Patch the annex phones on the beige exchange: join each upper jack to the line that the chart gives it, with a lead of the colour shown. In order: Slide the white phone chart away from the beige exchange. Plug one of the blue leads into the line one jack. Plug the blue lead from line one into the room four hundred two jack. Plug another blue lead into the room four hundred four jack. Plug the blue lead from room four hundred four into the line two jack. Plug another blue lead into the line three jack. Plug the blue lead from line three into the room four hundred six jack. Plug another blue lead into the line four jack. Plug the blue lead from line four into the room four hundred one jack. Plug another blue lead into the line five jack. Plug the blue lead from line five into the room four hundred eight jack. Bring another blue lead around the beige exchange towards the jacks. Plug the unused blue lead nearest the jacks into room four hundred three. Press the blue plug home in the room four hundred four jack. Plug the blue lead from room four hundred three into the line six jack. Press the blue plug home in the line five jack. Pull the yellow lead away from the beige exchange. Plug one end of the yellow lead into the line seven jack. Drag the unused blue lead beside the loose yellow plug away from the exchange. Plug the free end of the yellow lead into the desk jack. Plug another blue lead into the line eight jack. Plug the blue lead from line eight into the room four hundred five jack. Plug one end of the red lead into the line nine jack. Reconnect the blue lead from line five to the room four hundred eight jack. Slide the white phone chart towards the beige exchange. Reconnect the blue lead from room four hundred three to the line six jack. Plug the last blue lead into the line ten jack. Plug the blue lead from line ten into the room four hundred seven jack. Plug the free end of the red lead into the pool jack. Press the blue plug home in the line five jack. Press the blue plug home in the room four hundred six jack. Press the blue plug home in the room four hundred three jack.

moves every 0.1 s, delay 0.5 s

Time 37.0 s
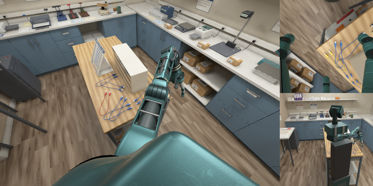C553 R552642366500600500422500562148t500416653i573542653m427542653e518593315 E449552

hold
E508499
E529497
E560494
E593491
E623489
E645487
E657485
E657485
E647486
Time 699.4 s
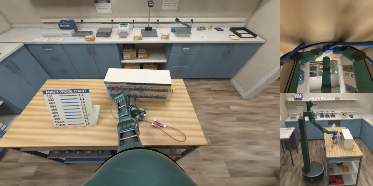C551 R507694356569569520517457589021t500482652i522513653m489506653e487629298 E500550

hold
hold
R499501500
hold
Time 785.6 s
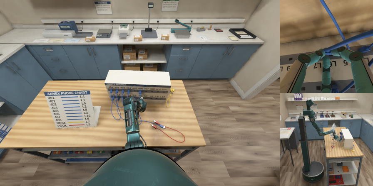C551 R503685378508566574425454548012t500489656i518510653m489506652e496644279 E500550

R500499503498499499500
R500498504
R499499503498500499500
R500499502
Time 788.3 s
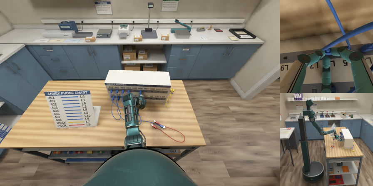C551 R502685382508569572424457549012t500489656i518510653m490506652e495641284 E500550

R499501502503500500500
R499501502504501501500
R500502501504501501500
R500502501
hold
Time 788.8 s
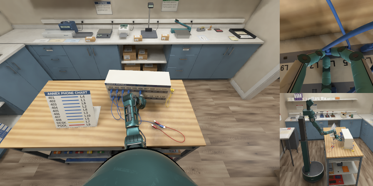C551 R502685382508568572424457549012t500489656i518510653m490506652e495641284 E500550

R500500502
hold
hold
R500500503
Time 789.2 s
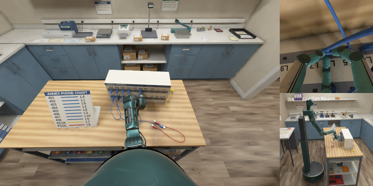C551 R502685382507565576425453547012t500489656i518510653m490506652e496642282 E500550

R500501504
hold
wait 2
R499500502
R499500501
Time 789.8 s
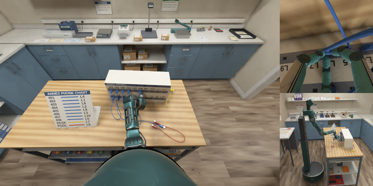C551 R502685383508565576425453547012t500489656i518510653m490506652e496642282 E500550

R499501501
hold
hold
hold
Rt500491500i504502500m497502500
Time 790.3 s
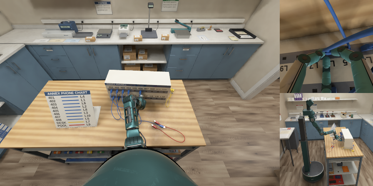C551 R502685383508565576425453547012t500489656i518510653m490506652e495642283 E500550

Rt500488499i507504500
Rt500489498i509505500
Rt500496499i504502500
Rt500503499i499500500
Rt500505499
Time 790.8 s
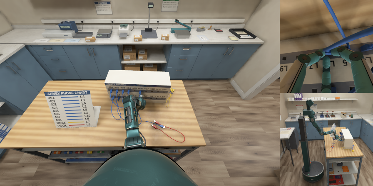C551 R502685383508565576425453547013t500489656i518510653m489506652e495642282 E500550

Rt500505499
Rt500503499
hold
hold
